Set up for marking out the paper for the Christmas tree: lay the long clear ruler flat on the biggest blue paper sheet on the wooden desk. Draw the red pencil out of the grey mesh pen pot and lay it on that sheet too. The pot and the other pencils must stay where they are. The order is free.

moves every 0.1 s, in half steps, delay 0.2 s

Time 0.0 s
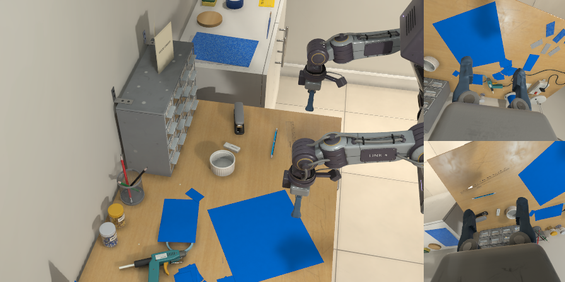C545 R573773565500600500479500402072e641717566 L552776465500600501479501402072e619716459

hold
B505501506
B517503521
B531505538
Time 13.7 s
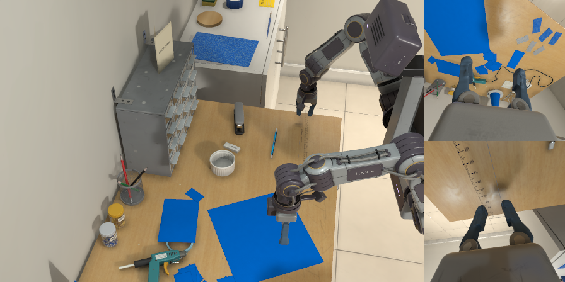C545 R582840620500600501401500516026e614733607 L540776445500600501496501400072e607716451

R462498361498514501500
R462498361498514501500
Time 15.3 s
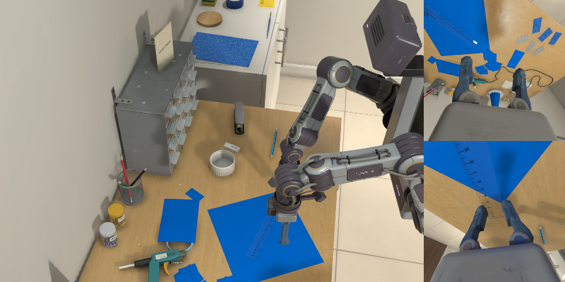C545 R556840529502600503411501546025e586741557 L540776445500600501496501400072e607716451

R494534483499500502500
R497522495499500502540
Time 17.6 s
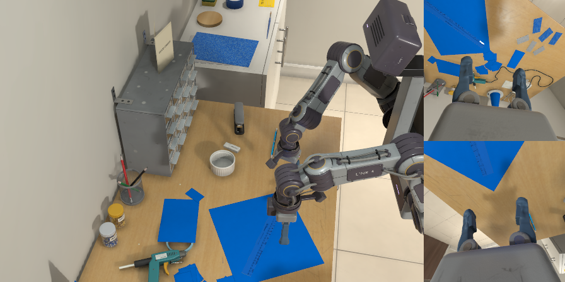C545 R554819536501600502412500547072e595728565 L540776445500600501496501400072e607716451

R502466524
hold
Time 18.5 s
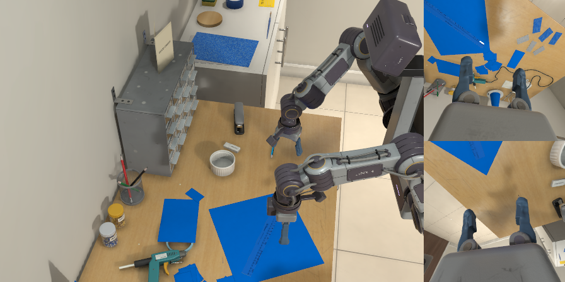C545 R555807544501600502412500547072e602722570 L540776446500600501495501400072e607716451

B520522456
B525527447
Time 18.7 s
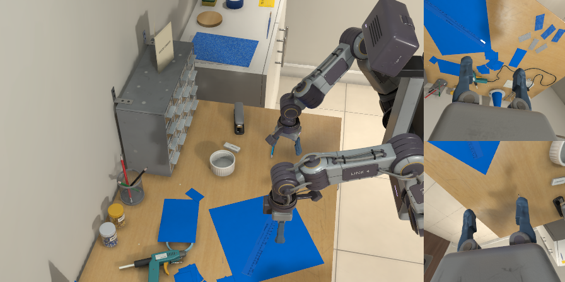C545 R554807545502600502413500550072e602722570 L537777447500600501493501400072e603716450

B529530439
B532533432
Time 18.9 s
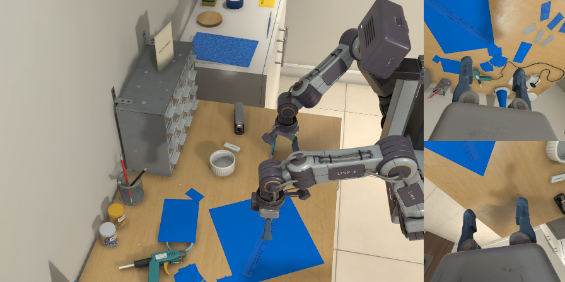C545 R552807547502600502417500555072e602722568 L528776450500600501486501401072e595716449

B535535427
B537537424
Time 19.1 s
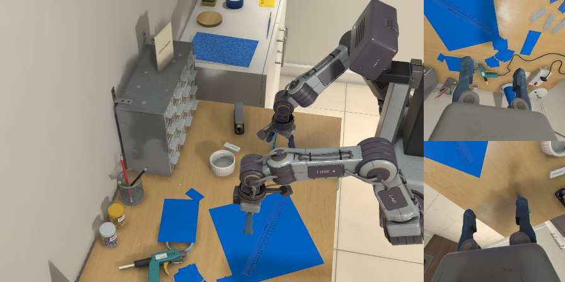C545 R550807549502600502422500563072e601722566 L517776455500600501477501403072e584716448

B537538422
B537537422
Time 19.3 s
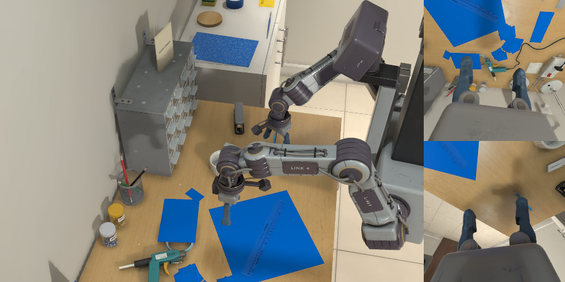C545 R547807552502600502430500571072e600722563 L504776462500600501467501406072e569716448

B536536425
B534535428
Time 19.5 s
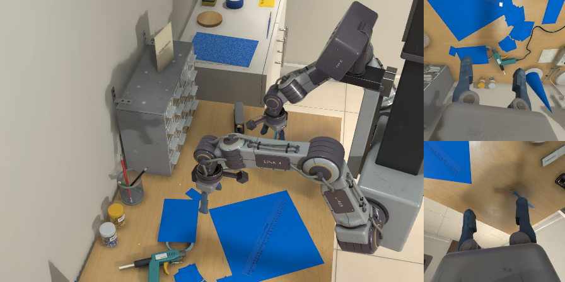C545 R544807556502600501439500579072e598722561 L491776472500600500456501410072e554716450

B532532433
R500500500 B529529440
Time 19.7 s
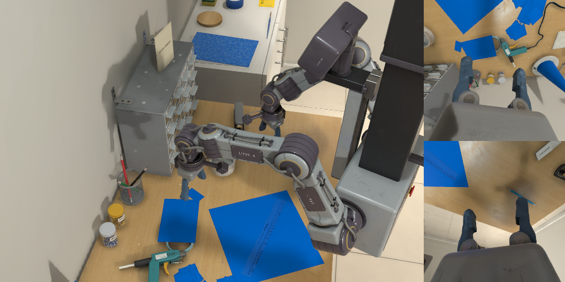C545 R542807560502600501448500585072e597722559 L480776483501600500445501416072e540716453

B524525449
B519521458
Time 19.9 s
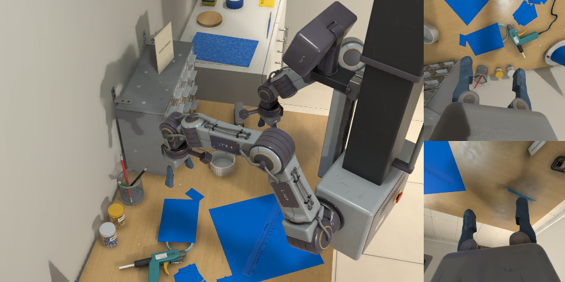C545 R541807564502600501457500590072e595722557 L470776493501600500437501422072e527716458

B515516468
B510511479
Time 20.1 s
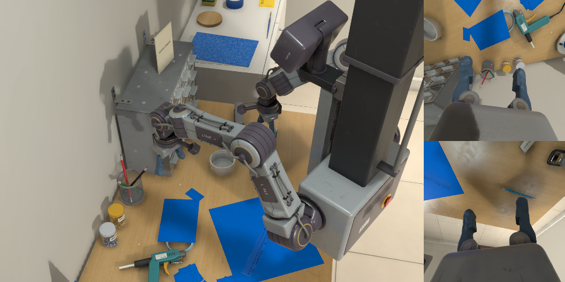C545 R540807568502600501465500594072e593722556 L464776503501600500431501428072e518716463

B504505490
hold
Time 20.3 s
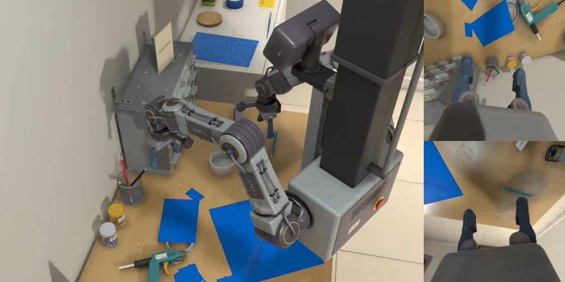C545 R539807569502600500470500595072e592722555 L460776509501600500427501431072e512716466

hold
hold
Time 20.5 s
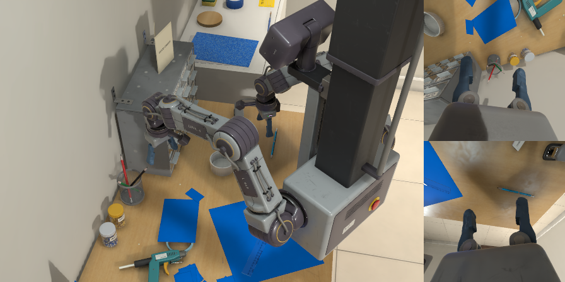C545 R539807570502600501472500596072e592722555 L459776511500600500426501433072e510716467

hold
hold
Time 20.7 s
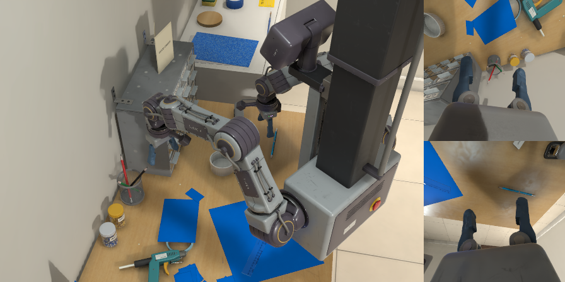C545 R540807570503600500471500596072e592722554 L460777511501600500426501433072e511716467

hold
L495506503503502503493
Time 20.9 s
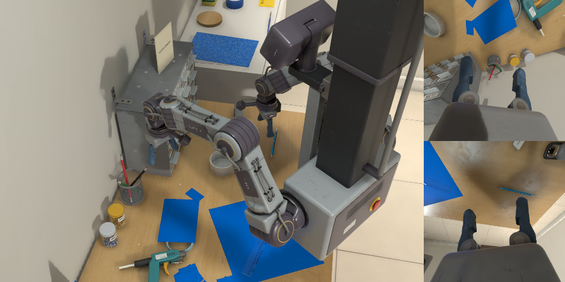C545 R540807570503600501471500596072e592722554 L460776511500600500426501433072e511716467

L486512508508504508486
L473520515516508514500
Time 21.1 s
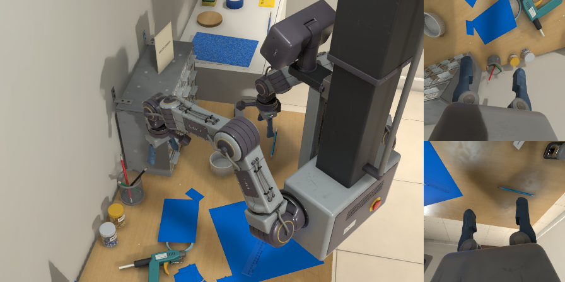C545 R540807570503600501471500596072e592722554 L460776511501600500426501433072e511716467

L462528520523510519483
L455536526529512523500
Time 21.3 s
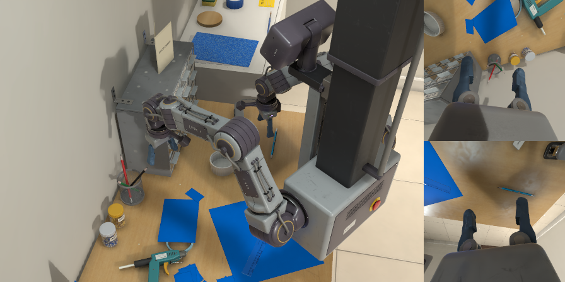C545 R540807570503600501471500596072e592722554 L459777511500600501426501433070e510716467

L450540530532514527493
L448540530534516528500
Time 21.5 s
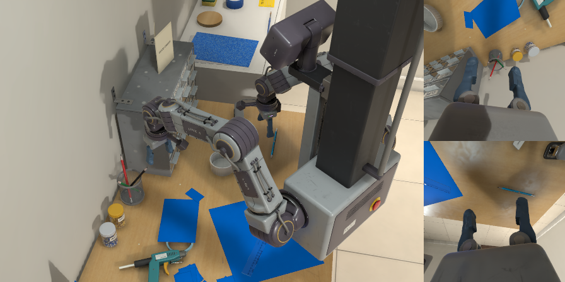C545 R540807570503600501471500596072e592722554 L456779513494600508424501436051e510716466

L446540531534516528490
L446540531534516528500
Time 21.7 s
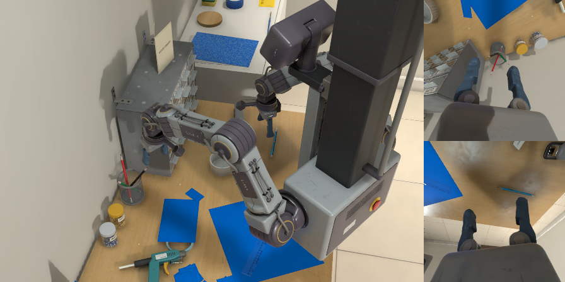C545 R540807570503600501471500596072e592722554 L452783515488598517421501439046e508716466

L444540531535514530489
L446540531535516530500
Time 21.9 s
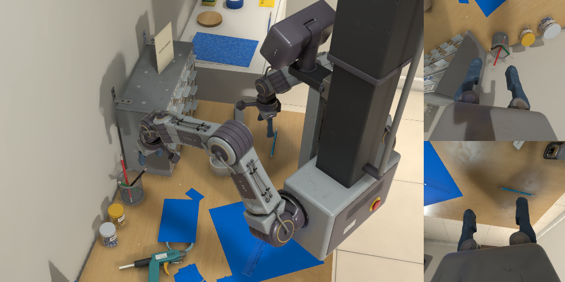C545 R540807570503600501471500596072e592722554 L447786518481594527418500443039e506717465

L448538530535516530490
L449538528534516528500
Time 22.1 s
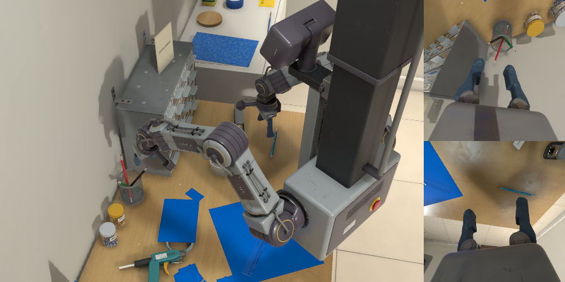C545 R540807570503600501471500596072e592722554 L442790521475590537416499446032e503719465

L449540528534514528500
L450544530531512525500
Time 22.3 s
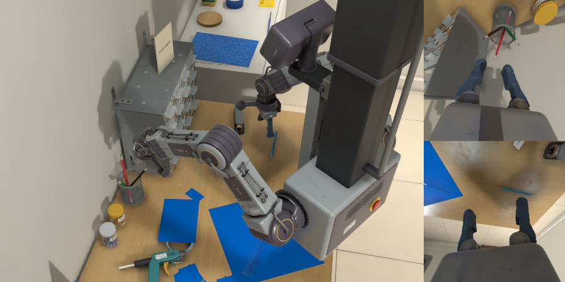C545 R540807570503600501471500596072e592722554 L438793524470583547413497450024e499721464

L452550531526510522500
L462558535518506514500
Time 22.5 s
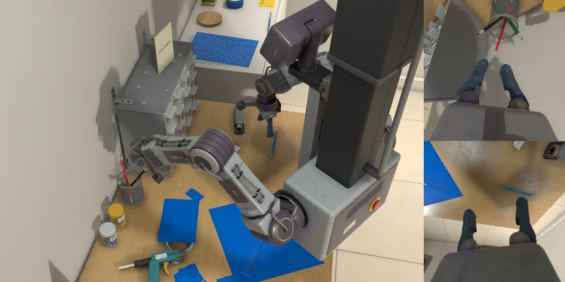C545 R540807570503600501471500596072e592722554 L434797526466576556411495454022e495723464

L468562535511504510500
L479556530
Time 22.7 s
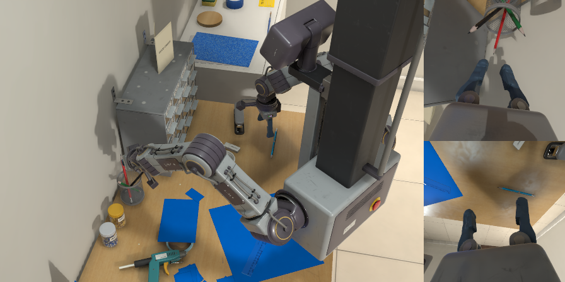C545 R540807570503600501471500596072e592722554 L430801529464569563410493456022e490728464

L485544522
L493526512
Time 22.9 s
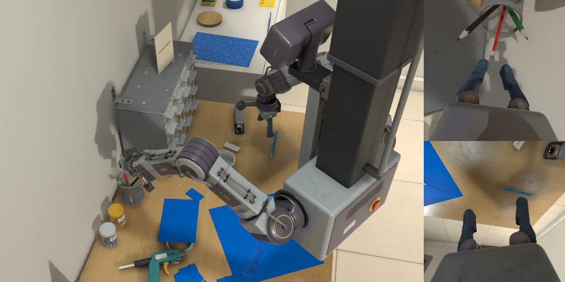C545 R540807570503600501471500596072e592722554 L427806532463565566410492457022e486733467

hold
hold
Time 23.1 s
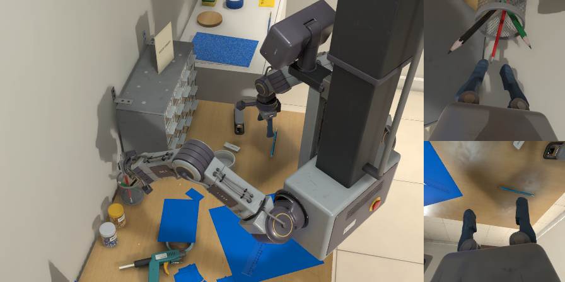C545 R540807570503600501471500596072e592722554 L425810534462564567410491458022e484736469

hold
L496508507
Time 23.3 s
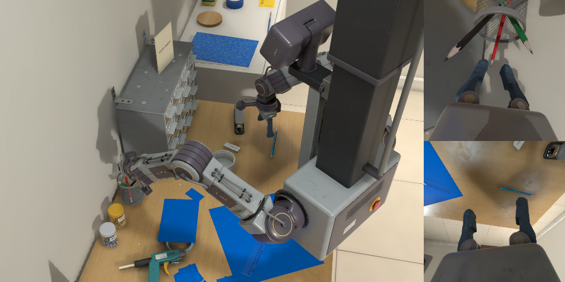C545 R540807570503600501471500596072e592722554 L425812535462564567410491457022e483738470

L491516515
L483528529
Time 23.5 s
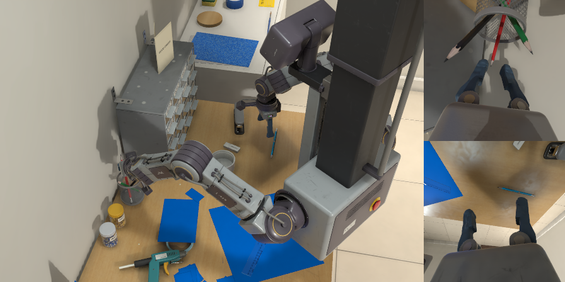C545 R540807570503600501471500596072e592722554 L425812535462564567410491457022e483738470

L477536539500498500500
L476538542
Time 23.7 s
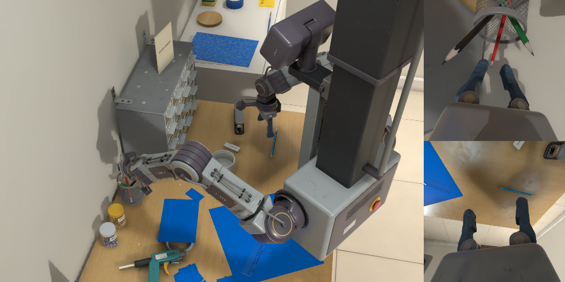C545 R540807570503600501471500596072e592722554 L424813536462564567410491458022e483739470

L479534539
L485526529
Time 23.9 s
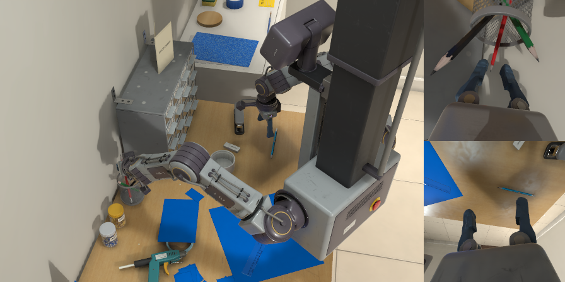C545 R540807570503600501471500596072e592722554 L422816539462564567410491457022e481743473

L490518517
L494510510
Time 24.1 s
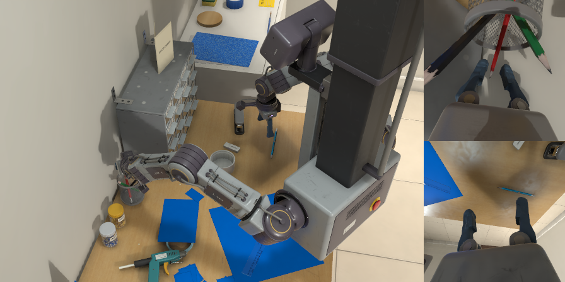C545 R540807570503600501471500596072e592722554 L420819542462564566410491457022e480747476

hold
hold
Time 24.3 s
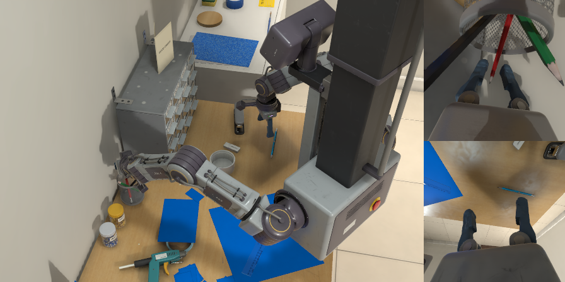C545 R540807570503600501471500596072e592722554 L419820544462564566410491457022e480750477

L500500500498500501478
hold
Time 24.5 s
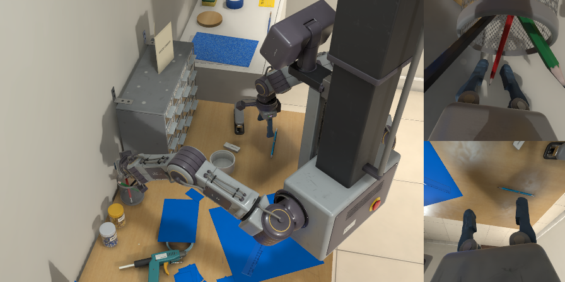C545 R540807570503600501471500596072e592722554 L419821545462564566410491457022e480751477

hold
hold
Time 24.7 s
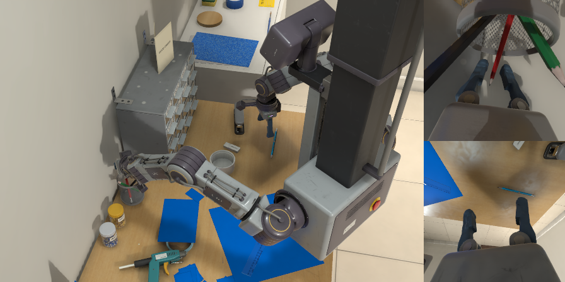C545 R540807570503600501471500596072e592722554 L419821545462564566410491457022e480751477

hold
hold
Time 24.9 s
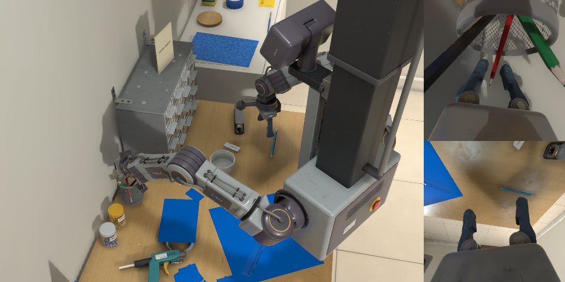C545 R540807570503600501471500596072e592722554 L419821545461565566410491457022e480751478

hold
hold
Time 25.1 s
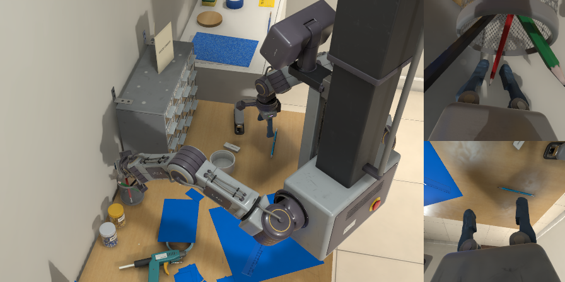C545 R540807570503600501471500596072e592722554 L419821545461565566410490457016e480751478

hold
hold
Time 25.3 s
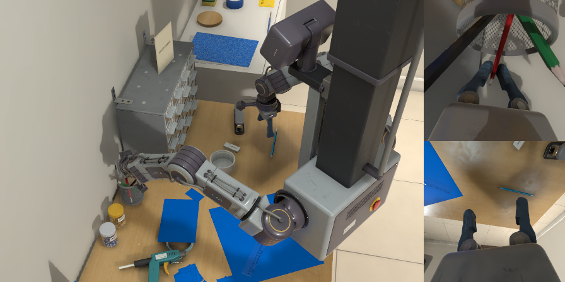C545 R540807570503600501471500596072e592722554 L419821545461565566410490457006e480750478

L500498500502500499500
L499486504504500499500
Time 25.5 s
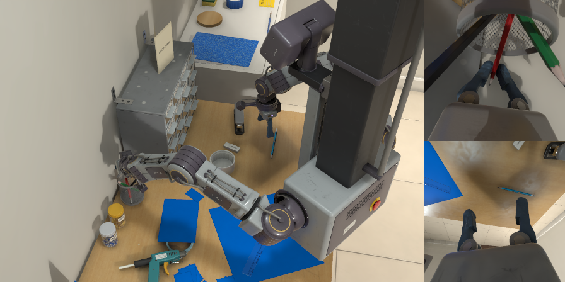C545 R540807570503600501471500596072e592722554 L419821545462565566410491457005e480750478

L498470509506500500500
L498450515511500503500
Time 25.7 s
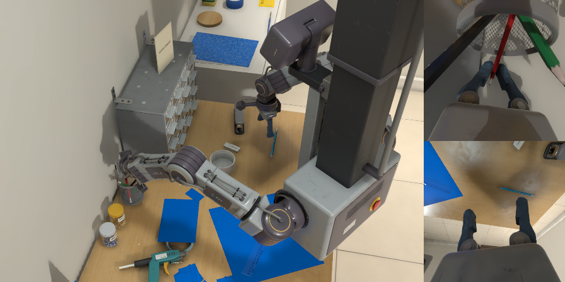C545 R540807570503600501471500596072e592722554 L419821545462565566410491457004e480750478

L499434519516500504500
L499422519516500506500
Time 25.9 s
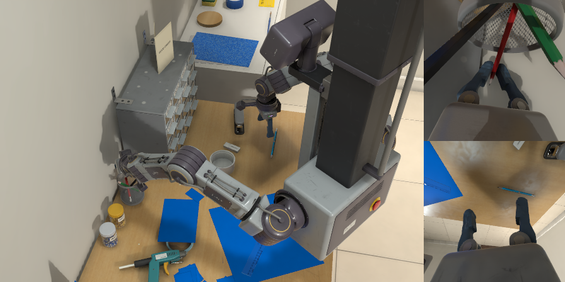C545 R540807570503600501471500596072e592722554 L419819545462564567410491457004e480750477

L498416517516500506500
L500408508
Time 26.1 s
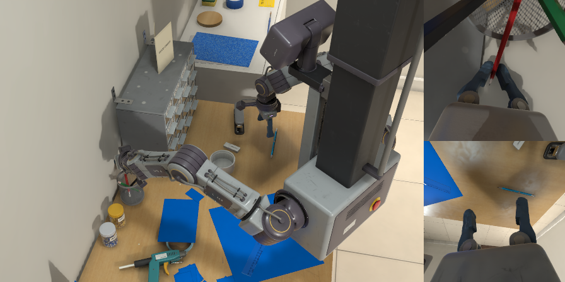C545 R540807570503600501471500596072e592722554 L419814547461560570410492456004e480748476

L501404498507500502500
L502414491
